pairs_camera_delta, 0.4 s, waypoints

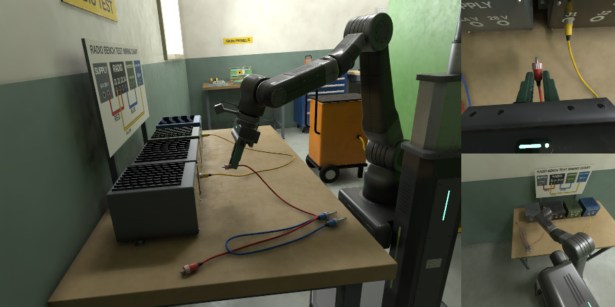R 9 29 841, -28 92 26, -14 -31 94, 15. Base. Camera 414, -6 -94 -33

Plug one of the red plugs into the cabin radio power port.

position x=-11 y=-12 z=+61 rotation rx=+0.3 ry=+2.4 rz=+0.6 grip=-15 | base forward=+0 left=+0 turn_left=+0.0
